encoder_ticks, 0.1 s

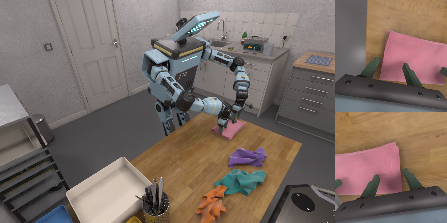R joints 82 14 -99 75 74 -67 62, 470 -28 794, -1 9 -100, 5 -99 -9, 66. L joints 84 34 -102 87 77 -62 53, 470 173 794, 0 -10 -99, -5 -99 10, 66. Torso joints 492. Base. Camera 941 -1040 1651, -60 58 -54, 71 70 -4
2975,2202,926,2906,2894,1285,2758,66,3002,2439,889,3039,2926,1344,2654,66,492,0,0,2048

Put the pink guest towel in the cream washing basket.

2966,2207,932,2906,2887,1294,2793,66,2994,2438,892,3035,2920,1349,2686,66,492,0,0,2048
